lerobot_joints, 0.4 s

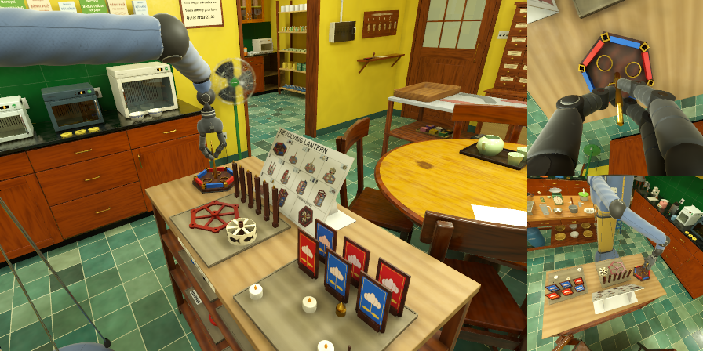R joints 88 2 -113 62 -69 8 -4, 887 95 139, 0 -1 -100, -92 40 -1, 0, tips 0 -8 175, 15 12 178, -15 2 175. Torso joints 895. Base. Camera 307 -1088 679, 52 72 -45, 80 -60 -5
{"j1.pos": 88.2, "j2.pos": 1.6, "j3.pos": -113.0, "j4.pos": 62.3, "j5.pos": -69.1, "j6.pos": 8.1, "j7.pos": -3.6, "grip.pos": 0, "thumb_x.pos": 0.0, "thumb_y.pos": -8.0, "thumb_z.pos": 175.1, "index_x.pos": 15.2, "index_y.pos": 12.0, "index_z.pos": 178.3, "middle_x.pos": -15.2, "middle_y.pos": 2.4, "middle_z.pos": 175.0, "t1.pos": 895.3, "forward.pos": 0.0, "left.pos": 0.0, "turn_left.pos": 0.0}

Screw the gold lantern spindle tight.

{"j1.pos": 84.4, "j2.pos": 2.7, "j3.pos": -104.6, "j4.pos": 59.8, "j5.pos": -74.9, "j6.pos": 1.5, "j7.pos": 38.8, "grip.pos": 0, "thumb_x.pos": 0.0, "thumb_y.pos": 8.6, "thumb_z.pos": 166.2, "index_x.pos": 15.2, "index_y.pos": -6.7, "index_z.pos": 170.2, "middle_x.pos": -15.2, "middle_y.pos": -5.8, "middle_z.pos": 171.1, "t1.pos": 893.7, "forward.pos": 0.0, "left.pos": 0.0, "turn_left.pos": 0.0}
